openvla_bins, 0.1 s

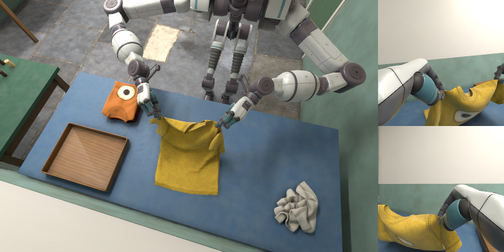R -146 -50 918, 51 79 34, -24 51 -83, 0, tips 21 51 151, 25 69 153, 9 55 79. L 138 -7 871, -65 55 52, 24 -50 83, 0, tips 19 -50 151, 25 -66 153, 9 -56 78. Base. Camera 1053, -2 -40 -92

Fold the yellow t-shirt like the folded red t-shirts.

129 127 128 128 128 128 0 128 128 128 128 128 128 128 128 128 128 128 129 128 128 128 0 128 128 128 128 128 128 128 128 128 128 128 128
